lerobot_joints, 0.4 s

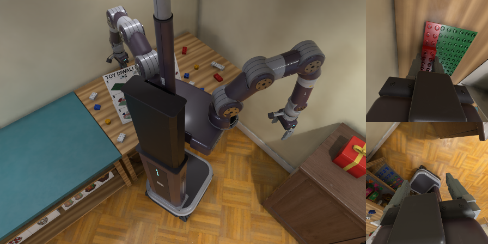R joints 47 35 26 109 1 11 -5, 286 -429 134, 0 0 -100, -67 -74 0, 94. L joints 65 62 22 70 0 27 -81, 252 600 48, 0 0 -100, -27 -96 0, 30. Torso joints 777. Base. Camera -508 -346 1148, 47 29 -83, 54 -84 0
{"right_j1.pos": 47.0, "right_j2.pos": 34.8, "right_j3.pos": 26.1, "right_j4.pos": 108.5, "right_j5.pos": 0.8, "right_j6.pos": 10.6, "right_j7.pos": -5.3, "right_grip.pos": 100, "left_j1.pos": 65.1, "left_j2.pos": 61.7, "left_j3.pos": 22.0, "left_j4.pos": 69.6, "left_j5.pos": 0.2, "left_j6.pos": 26.9, "left_j7.pos": -81.1, "left_grip.pos": 32, "t1.pos": 776.8, "forward.pos": 0.0, "left.pos": 0.0, "turn_left.pos": 0.0}

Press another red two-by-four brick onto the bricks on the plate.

{"right_j1.pos": 46.8, "right_j2.pos": 34.7, "right_j3.pos": 26.1, "right_j4.pos": 108.7, "right_j5.pos": 0.5, "right_j6.pos": 10.5, "right_j7.pos": -4.9, "right_grip.pos": 100, "left_j1.pos": 65.2, "left_j2.pos": 63.7, "left_j3.pos": 21.7, "left_j4.pos": 68.0, "left_j5.pos": 0.2, "left_j6.pos": 26.8, "left_j7.pos": -81.1, "left_grip.pos": 0, "t1.pos": 776.6, "forward.pos": 0.0, "left.pos": 0.0, "turn_left.pos": 0.0}
